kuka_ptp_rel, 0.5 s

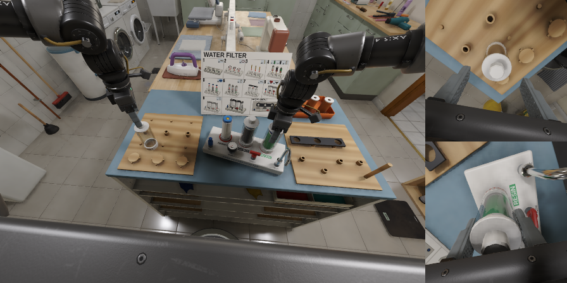R joints 110 25 -116 106 -69 13 97, 512 -194 1016, 0 0 -100, -96 29 0, 56. L joints 121 40 -122 108 -72 19 94, 507 319 1071, 0 0 -100, -87 -50 0, 77. Torso joints 778. Camera 124 6 1465, 59 5 -80, 9 -100 0

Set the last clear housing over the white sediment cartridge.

R: PTP_REL {A1 0.00, A2 -0.01, A3 -0.01, A4 0.00, A5 0.02, A6 -0.02, A7 -0.31}
R: GRIP(72.8)
